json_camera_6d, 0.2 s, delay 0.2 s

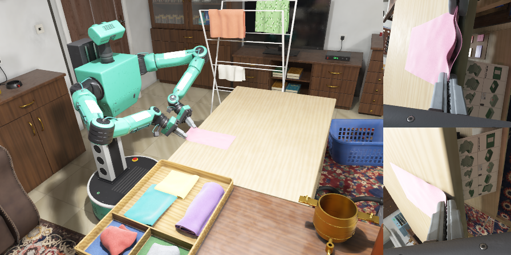R -38 47 1643, 81 54 21, -53 53 66, 2. L 11 -4 1725, 57 74 -36, -41 63 66, 2. Base. Camera 1668, -7 -86 -51
{"right": {"position": [-0.038, 0.047, 1.643], "rotation": [-0.246, 0.652, -0.718, -0.526, 0.532, 0.663], "gripper": 0.002}, "left": {"position": [0.011, -0.004, 1.725], "rotation": [-0.714, 0.230, -0.661, -0.408, 0.631, 0.660], "gripper": 0.002}, "base": [0.000, 0.000, 0.000]}

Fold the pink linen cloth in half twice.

{"right": {"position": [-0.038, 0.046, 1.643], "rotation": [-0.248, 0.651, -0.717, -0.530, 0.529, 0.663], "gripper": 0.003}, "left": {"position": [0.009, -0.004, 1.725], "rotation": [-0.713, 0.228, -0.663, -0.412, 0.629, 0.660], "gripper": 0.002}, "base": [0.000, 0.000, 0.000]}
